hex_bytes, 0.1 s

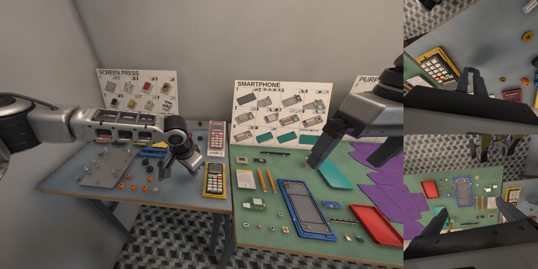R 269 189 171, 0 100 0, -100 0 -3, 110. L -31 398 307, 17 97 16, -72 1 70, 12. Base. Camera 439, 0 60 80, 100 0 0

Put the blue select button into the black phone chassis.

80080080080080080000078B7577F4820870649F00800800800
